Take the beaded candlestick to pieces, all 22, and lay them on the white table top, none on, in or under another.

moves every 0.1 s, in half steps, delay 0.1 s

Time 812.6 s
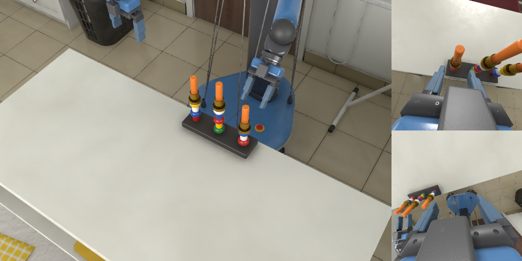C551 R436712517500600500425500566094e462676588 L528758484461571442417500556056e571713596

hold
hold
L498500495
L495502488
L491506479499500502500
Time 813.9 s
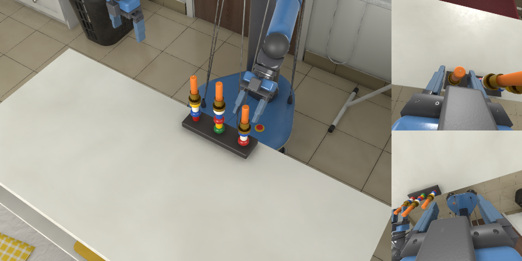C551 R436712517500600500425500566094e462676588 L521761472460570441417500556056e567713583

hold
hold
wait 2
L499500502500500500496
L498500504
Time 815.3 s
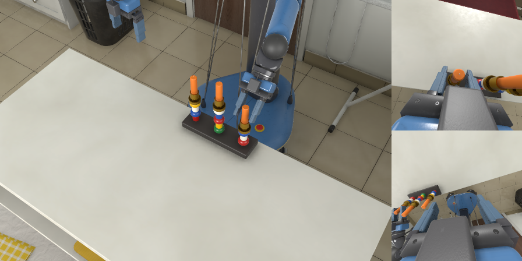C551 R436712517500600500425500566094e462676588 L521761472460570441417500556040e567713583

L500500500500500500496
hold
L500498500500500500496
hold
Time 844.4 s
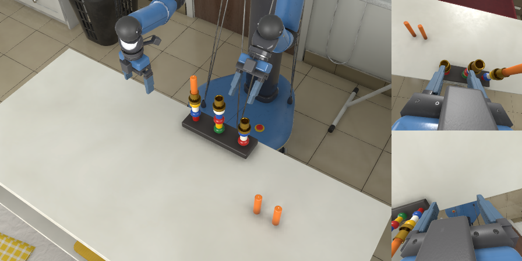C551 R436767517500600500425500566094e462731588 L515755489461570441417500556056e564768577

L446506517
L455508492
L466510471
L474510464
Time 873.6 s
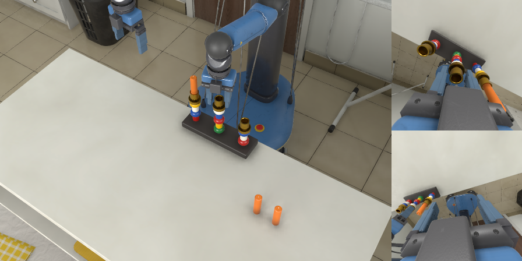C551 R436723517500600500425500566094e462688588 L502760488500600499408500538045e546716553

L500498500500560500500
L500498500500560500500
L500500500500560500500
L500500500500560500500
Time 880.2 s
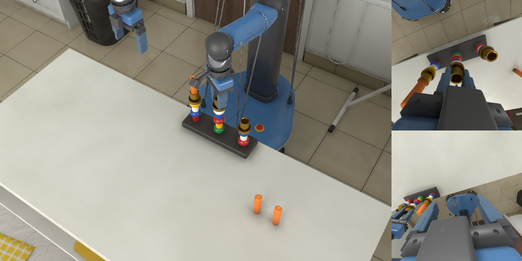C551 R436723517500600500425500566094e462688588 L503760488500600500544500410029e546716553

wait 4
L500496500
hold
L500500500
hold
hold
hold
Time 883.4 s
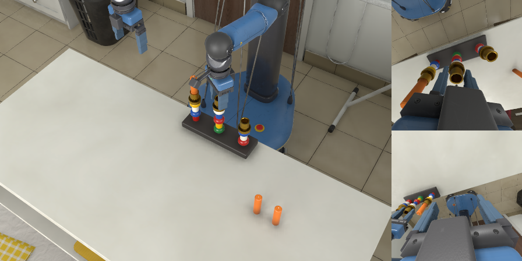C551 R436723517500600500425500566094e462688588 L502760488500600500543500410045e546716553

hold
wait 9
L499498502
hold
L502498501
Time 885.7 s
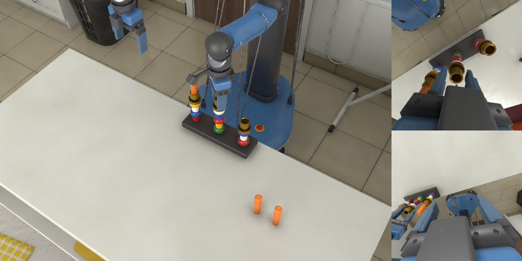C551 R436723517500600500425500566094e462688588 L503760488501600500514500401045e546716553

L500500500500560500500
L501500503500560500500
L501498503500560500500
L500498500500560500500
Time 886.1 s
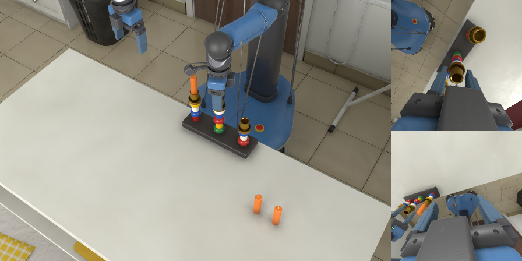C551 R436723517500600500425500566094e462688588 L503760488501600500467500405045e546716553

L500500500500560500500
L500500500500560500500
L500500500500558500500
L500500500500560500500
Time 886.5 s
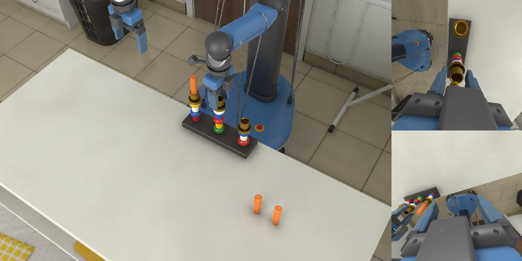C551 R436723517500600500425500566094e462688588 L502760488501600500429500430045e546716553

L502500501500560500500
L502500501500560500500
L500498500500560500500
L500498500500558500500
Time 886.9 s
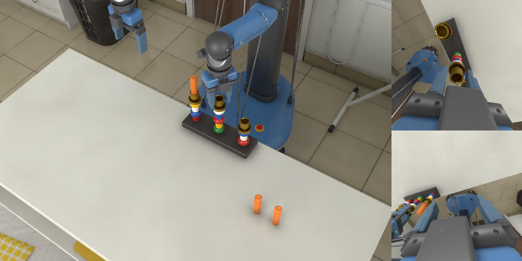C551 R436723517500600500425500566094e462688588 L503760488500600499405500470045e546716553

L500500500500558500500
L500500500500560500500
L499500502500560500500
L499498502500560500500
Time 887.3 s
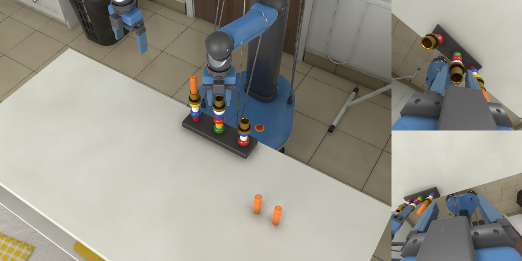C551 R436723517500600500425500566094e462688588 L502760488500600499401500516045e546716553

L502498501500560500500
L502500501500560500500
L500500500500560500500
L500500500500558500500
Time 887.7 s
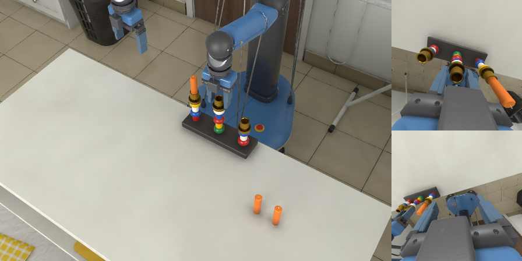C551 R436723517500600500425500566094e462688588 L503760488500600499419500559045e547716553

L500498500500558500500
L500500500500560500500
L500500500500556500500
L499500502500534500500
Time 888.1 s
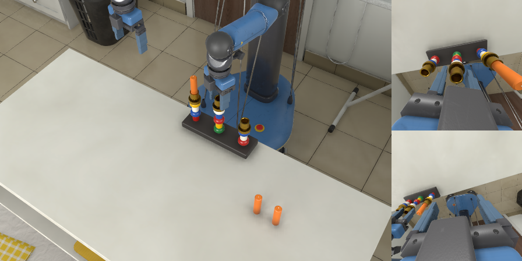C551 R436723517500600500425500566094e462688588 L502760488499600500452500588045e547716553

L499498502
hold
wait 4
L502500501500500500495
hold
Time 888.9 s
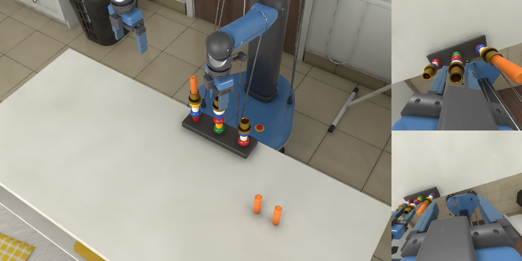C551 R436723517500600500425500566094e462688588 L503760488499600500457500590045e547716553

hold
hold
L500498500498500499495
L500498500500500500495
L500500500500500500495
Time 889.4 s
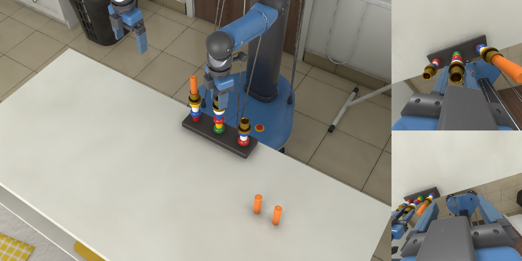C551 R436723517500600500425500566094e462688588 L502760488499600500457500590035e547716553

L500500500500500500495
L499500502500500500495
L500498500500500500495
hold
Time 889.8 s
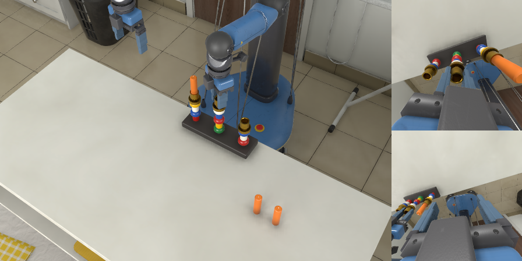C551 R436723517500600500425500566094e462688588 L502760488500600499457500590029e546716553

L500498500500500500495
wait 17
L500498500500482500500
L500498500500450500500
L500498500500430500500
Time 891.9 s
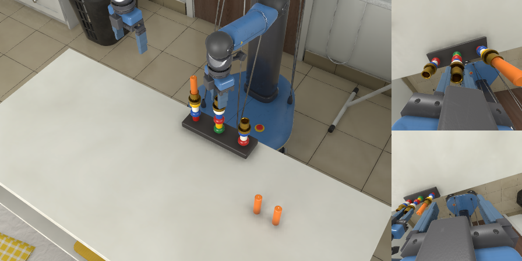C551 R436723517500600500425500566094e462688588 L503760488500600499441500581029e546716553

L500498500500424500500
L500498500500424500500
L500498500500422500500
L500498500500422500500
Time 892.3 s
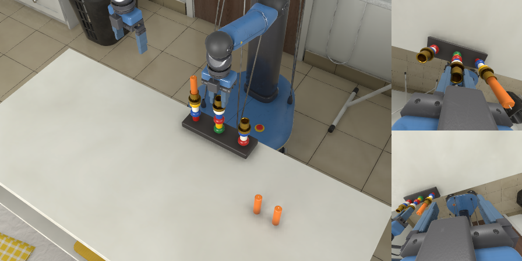C551 R436723517500600500425500566094e462688588 L503760488500600499406500534029e546716553

L500498500500424500500
L500498500500424500500
L499498502500422500500
L499498502500422500500
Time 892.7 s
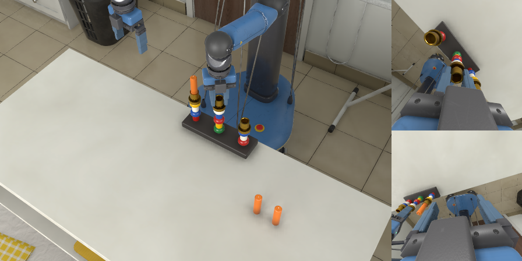C551 R436723517500600500425500566094e462688588 L503760488500600500403500475029e546716553

L500498500500424500500
L500498500500424500500
L500498500500422500500
L502498501500422500500
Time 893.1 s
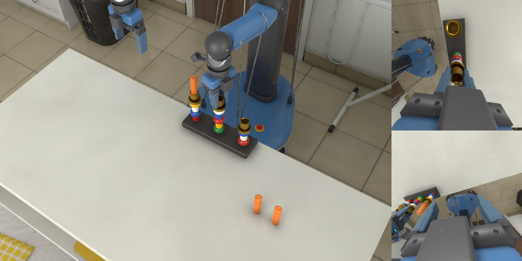C551 R436723517500600500425500566094e462688588 L502760488501600500434500425029e546716553

L502498501500424500500
L499498502500424500500
L499498502500422500500
L499498502500422500500
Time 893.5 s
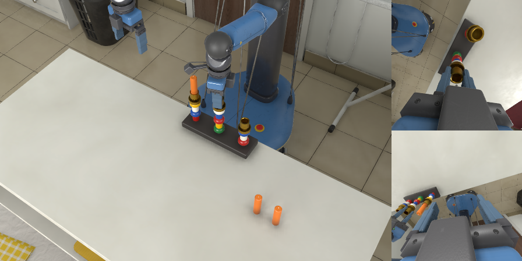C551 R436723516500600500425500566094e462688588 L502760488501600500488500401029e546716553

L502498501500422500500
L502498501500424500500
L502498501500442500500
L499498502500472500500
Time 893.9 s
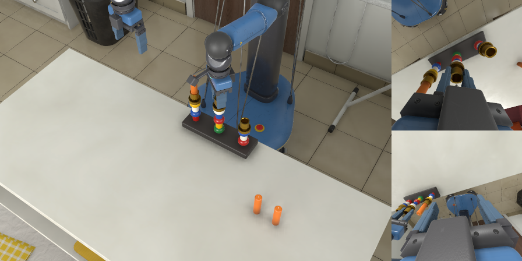C551 R436723517500600500425500566094e462688588 L502760488500600500540500408029e546716553

hold
hold
hold
L500498500500500500500
hold
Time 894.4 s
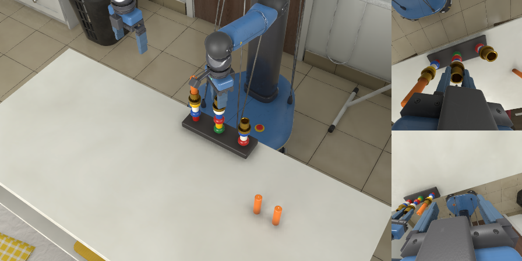C551 R436723516500600500425500566094e462688588 L502760488500600500544500410029e546716553

hold
L500496500
hold
L500500500
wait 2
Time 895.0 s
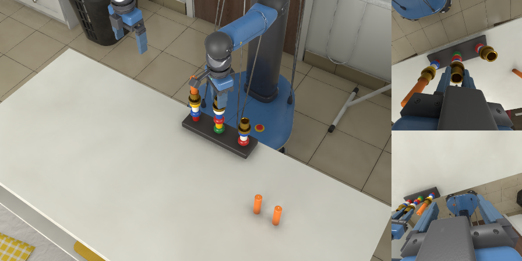C551 R436723517500600500425500566094e462688588 L502760488500600500544500410029e546716553

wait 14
L500500500500500500516
hold
hold
hold
hold
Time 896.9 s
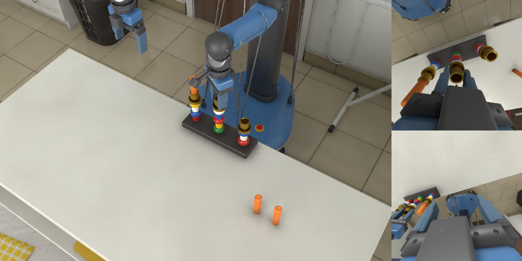C551 R436723517500600500425500566094e462688588 L502760488500600500544500410045e546716553

hold
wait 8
L500498500500506500500
L500498500500528500500
L502500501500550500500
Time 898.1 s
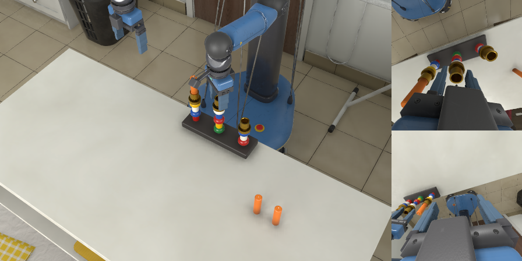C551 R436723517500600500425500566094e462688588 L502759488500600500539500408045e546716553

L502500501500558500500
L500500500500560500500
L500498500500560500500
L499498502500560500500
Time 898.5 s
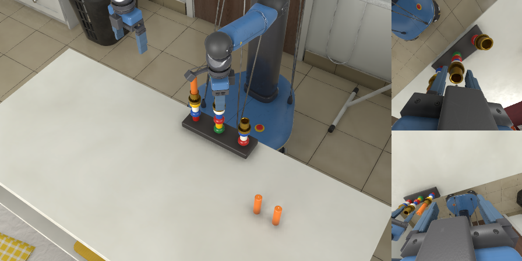C551 R436723517500600500425500566094e462688588 L502760488501600500495500400045e546716553

L499500502500560500500
L502500501500560500500
L502500501500560500500
L500500500500560500500
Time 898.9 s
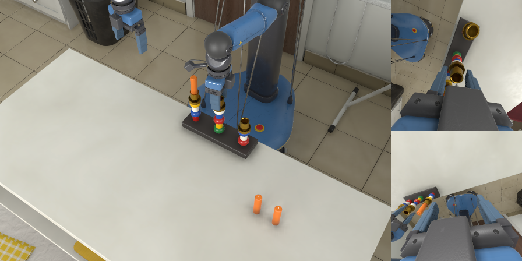C551 R436723517500600500425500566094e462688588 L503760488501600500451500413045e546716553

L500500500500558500500
L500498500500558500500
L500498500500560500500
L500500500500560500500
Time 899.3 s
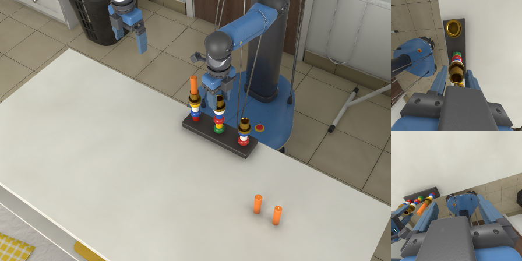C551 R436723517500600500425500566094e462688588 L502759488501600500417500444045e546716553

L500500500500560500500
L502500501500560500500
L502500501500558500500
L499500502500558500500
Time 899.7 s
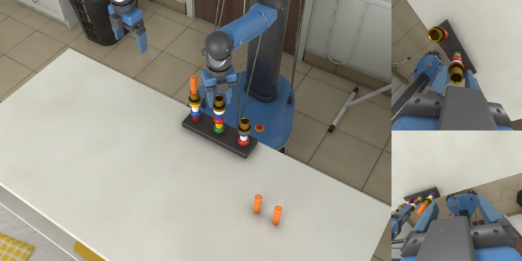C551 R436723517500600500425500566094e462688588 L503760488500600499401500488045e546716553

L499498502500560500500
L500498500500560500500
L500500500500560500500
L500500500500560500500
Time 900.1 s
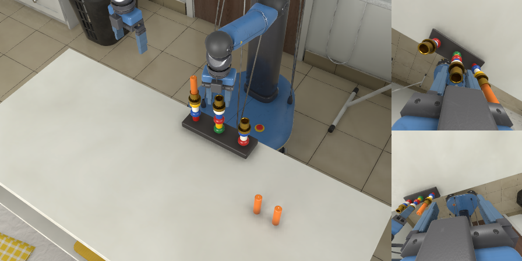C551 R436723517500600500425500566094e462688588 L502760488500600499406500533045e546716553

L502500501500560500500
L502498501500560500500
L499498502500560500500
L499500502500560500500
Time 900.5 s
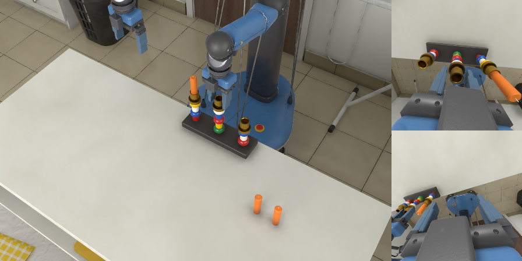C551 R436723517500600500425500566094e462688588 L503760488499600499431500572045e547716553

L500500500500552500500
L500500500500530500500
hold
hold
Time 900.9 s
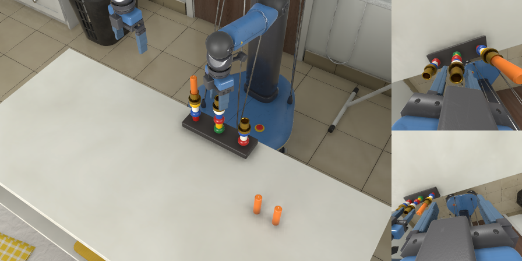C551 R436723517500600500425500566094e462688588 L502760488499600500456500590045e547716553

L500498500
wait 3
L500500500498500499495
hold
hold
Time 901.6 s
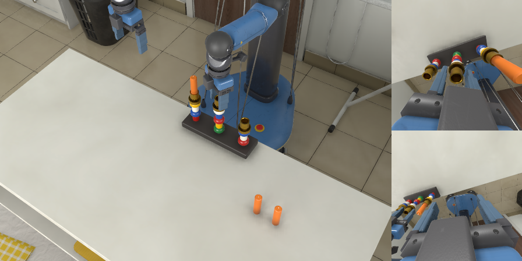C551 R436723517500600500425500566094e462688588 L502760488500600499456501590045e546716553

hold
hold
L502500501500500500495
hold
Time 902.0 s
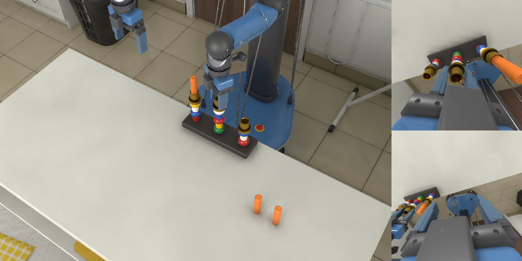C551 R436723517500600500425500566094e462688588 L502760488500600499456501590035e546716553

L500498500500500500495
hold
L500500500500500500495
hold
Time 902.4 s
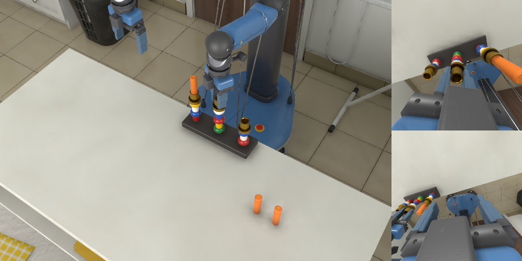C551 R436723517500600500425500566094e462688588 L502760488500600499456501590029e546716553

hold
hold
L500500500500500500505
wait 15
L500500500500494500500
L500500500500464500500
L500500500500434500500
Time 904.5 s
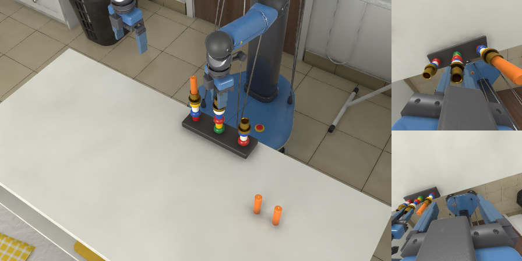C551 R436723517500600500425500566094e462688588 L502760488500600499440501580029e546716553

L500500500500424500500
L500500500500424500500
L500500500500424500500
L500500500500422500500
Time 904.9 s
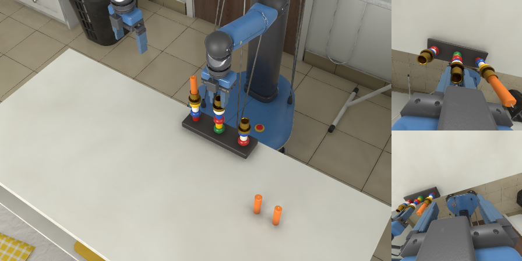C551 R436723517500600500425500566094e462688588 L502759488500600499408501539029e546716553

L500500500500422500500
L500500500499424502500
L500500500499424502500
L500500500500422500500
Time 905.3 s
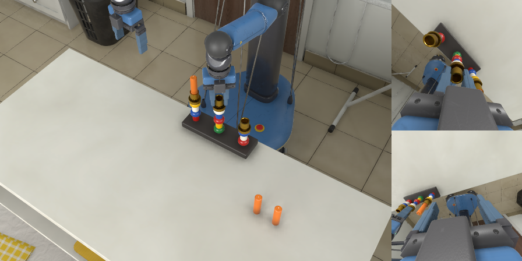C551 R436723517500600500425500566094e462688588 L503759488501600499402501481029e546716553

L500500500500422500500
L500500500500424500500
L500500500500424500500
L500500500500422500500
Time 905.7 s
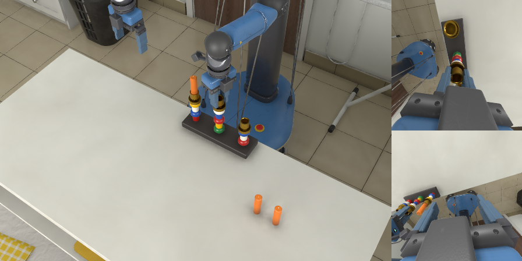C551 R436723517500600500425500566094e462688588 L503759488501600500430501429029e546716553

L500500500500422500500
L500500500500424500500
L500500500500422500500
L500500500500422500500
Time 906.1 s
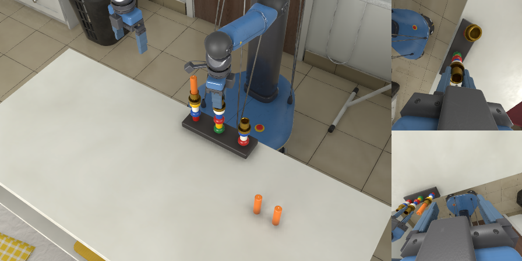C551 R436723517500600500425500566094e462688588 L503759488501600500482501402029e546716553

L500500500500424500500
L500498500500424500500
L500498500500430500500
L500500500500458500500
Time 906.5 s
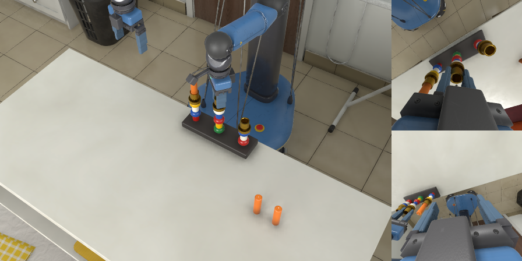C551 R436723517500600500425500566094e462688588 L503759488501600501538501408029e546716553

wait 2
L500500500500500500500
hold
L500498500
L500496500
hold
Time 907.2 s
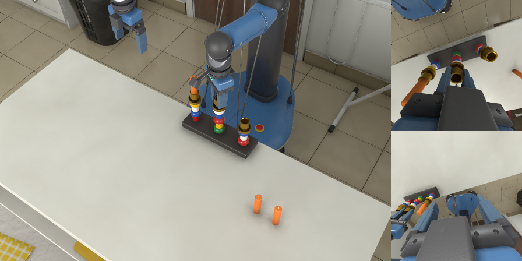C551 R436723517500600500425500566094e462688588 L503759488501600501544501410029e546716553

L500500500
hold
hold
hold
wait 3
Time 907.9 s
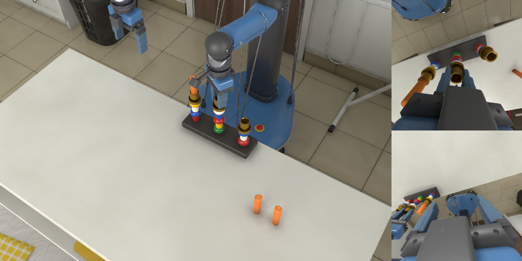C551 R436723517500600500425500566094e462688588 L503759488501600501544501410029e546716553

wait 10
L500500500500500500516
hold
hold
hold
hold
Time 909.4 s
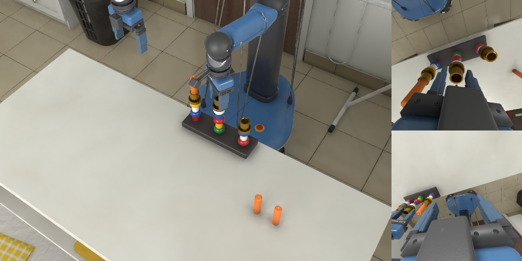C551 R436723517500600500425500566094e462688588 L503760488501600501544501410045e546716553

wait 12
L501498503
hold
hold
hold
L500500500500514500500
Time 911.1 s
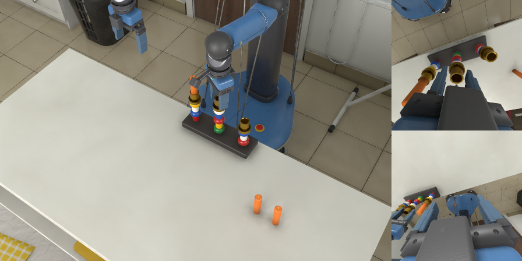C551 R436723517500600500425500566094e462688588 L503759488501600501544501410045e546716553

L500500500500538500500
L500498500500554500500
L500498500500560500500
L500500500500560500500
